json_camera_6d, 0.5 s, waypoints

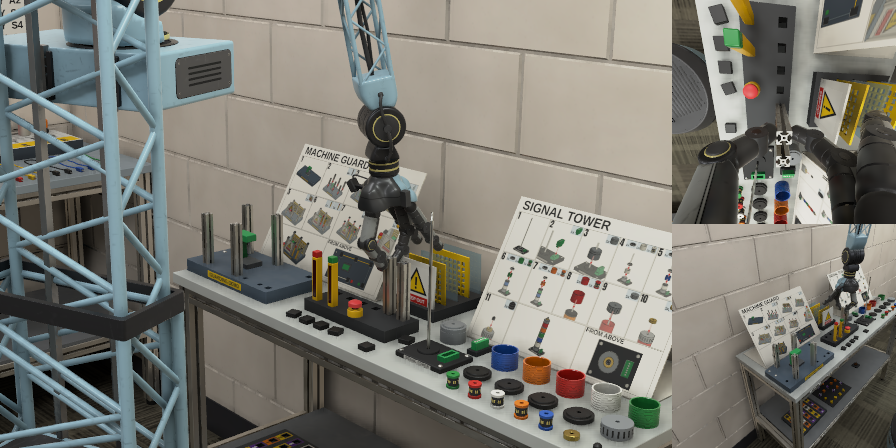R 107 67 2150, 7 94 33, 76 -26 60, 14, tips 0 -20 175, 30 110 169, 0 17 177, -30 110 169. Camera 802, 0 -96 -28
{"arm": {"position": [0.107, 0.067, 2.150], "rotation": [-0.651, -0.207, 0.730, 0.756, -0.265, 0.599], "gripper": 0.014, "thumb": [0.000, -0.020, 0.175], "index": [0.030, 0.110, 0.169], "middle": [0.000, 0.017, 0.177], "ring": [-0.030, 0.110, 0.169]}}

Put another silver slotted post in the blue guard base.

{"arm": {"position": [0.103, 0.024, 2.145], "rotation": [-0.651, -0.207, 0.730, 0.756, -0.265, 0.599], "gripper": 0.000, "thumb": [0.000, -0.004, 0.169], "index": [0.030, 0.102, 0.173], "middle": [0.000, -0.006, 0.167], "ring": [-0.030, 0.102, 0.173]}}
